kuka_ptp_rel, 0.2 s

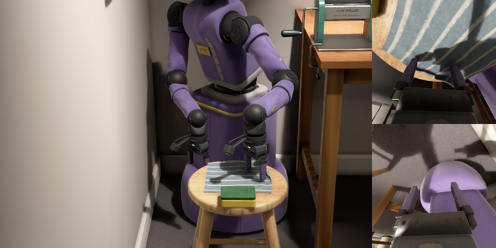R joints 41 -6 -76 66 19 -78 71, 272 86 331, -1 0 -100, 0 -100 0, 68. L joints 27 58 -2 76 55 -86 -26, 364 440 469, 1 5 -100, -26 -97 -5, 68. Torso joints 25. Camera 1545 1502 1302, -60 -70 -39, -75 66 -3

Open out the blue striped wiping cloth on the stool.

R: PTP_REL {A1 -0.02, A2 0.05, A3 0.00, A4 0.06, A5 -0.01, A6 0.01, A7 0.01}
L: PTP_REL {A1 -1.03, A2 2.04, A3 2.11, A4 3.29, A5 1.56, A6 -2.94, A7 2.32}
L: GRIP(61.7)
